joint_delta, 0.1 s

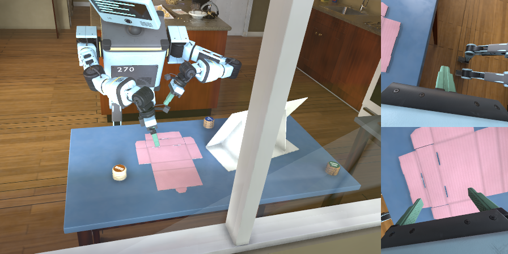R joints 114 -3 -74 42 84 -85 -47, 650 33 62, 0 26 -97, 100 0 0, 110. L joints 99 60 -70 137 90 -69 -17, 365 138 77, 1 -50 -87, -100 0 0, 0. Torso joints 329. Base. Camera 1847 -170 882, -81 25 -53, 24 97 8

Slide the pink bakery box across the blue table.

R501491501477501502487500 L499497499492502499495500 B522500500
